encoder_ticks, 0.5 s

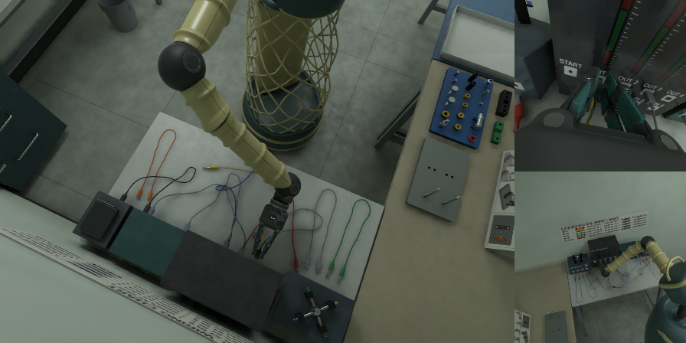R joints 92 45 46 88 15 73 130, 906 -520 114, 68 -65 -34, -70 -72 0, 15. Torso joints 830. Base. Camera 983 -580 1175, -30 13 -95, 34 94 2
3093,2563,2573,3046,2221,2878,3523,15,830,0,0,2048

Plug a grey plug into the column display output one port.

3090,2560,2575,3030,2223,2865,3520,8,830,0,0,2048
